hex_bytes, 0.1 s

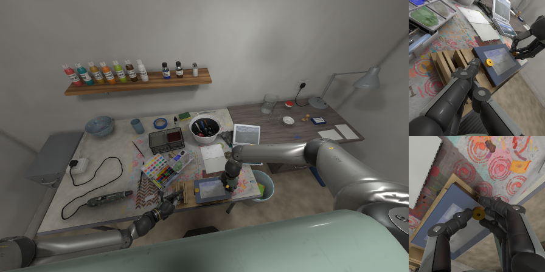R 136 842 297, 0 100 0, 81 0 -59, 19, tips 0 -16 143, 23 12 144, 0 21 147, -23 11 145. L -127 819 227, 60 47 65, 80 -42 -43, 0, tips 0 -22 142, 23 -3 154, 0 -34 158, -23 -8 155. Base. Head -9 52. Camera 888, 0 78 62, 100 0 0

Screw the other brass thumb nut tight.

7FC8078028107F8A9CFF38007F180880080080080081A811800800800801804804800800800FFF8008008008008008008008008008007F4800800800800800800
